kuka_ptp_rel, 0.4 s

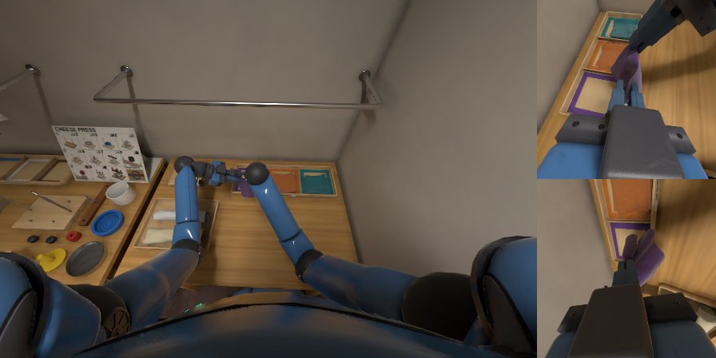R joints -33 19 104 -17 -92 116, 577 28 209, 58 2 -82, -82 -3 -58, 3. L joints 10 22 86 57 -100 -89, 585 117 188, 13 -81 -57, -98 -3 -18, 13. Torso joints 715. Base. Camera 104 -2 832, 59 -2 -80, -3 -100 0

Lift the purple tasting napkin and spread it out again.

R: GRIP(0.0)
L: GRIP(25.9)
